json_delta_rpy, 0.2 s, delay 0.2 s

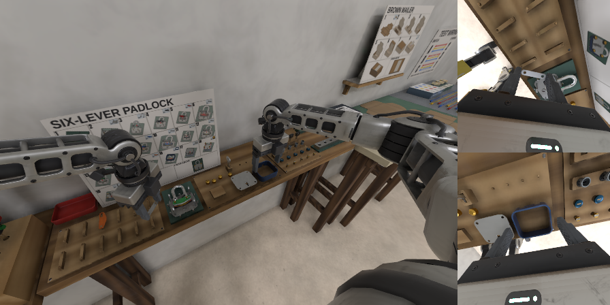R 476 -355 55, 0 0 -100, 6 -100 0, 91. L 456 45 69, 0 0 -100, 79 -62 0, 49. Base. Camera 117 -36 492, 70 -32 -64, -42 -91 0

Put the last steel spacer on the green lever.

{"left": {"position": {"x": 4.5, "y": -27.1, "z": -0.8}, "rotation": {"roll": 0.0, "pitch": -0.4, "yaw": -17.3}, "grip": 0.40}}
